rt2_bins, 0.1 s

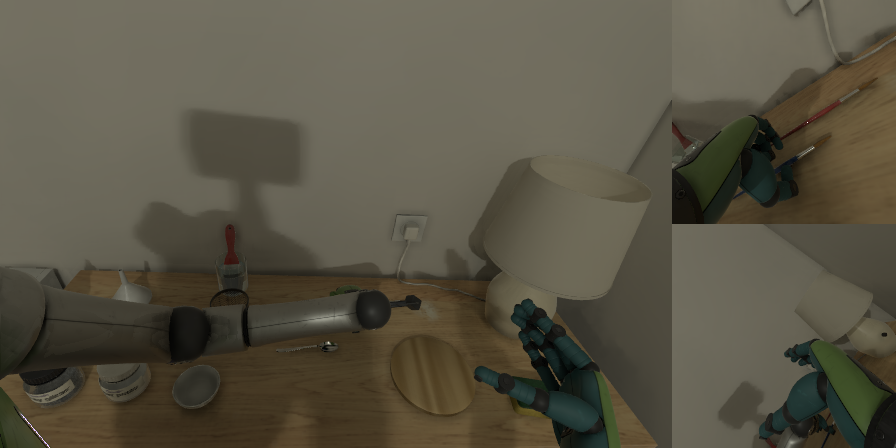R 499 -122 350, -2 98 17, 99 0 14, 96, tips 15 -12 123, 21 106 124, 4 106 125, -13 107 122, -28 104 102. L 626 195 13, 7 12 -99, -53 -84 -14, 14, tips 17 -27 106, 17 -68 108, 6 -43 74, -10 -40 66, -22 -39 59. Camera 162 -132 662, 63 55 -55, 69 -72 8

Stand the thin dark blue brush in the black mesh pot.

0 128 128 128 128 128 128 0 128 128 128 128 128 128 128 128 128 128 128 128 128 128 128 128 128 124 128 128 128 217 128 128 128 128 128 128 128 128 128 128 128 128 128 128 128
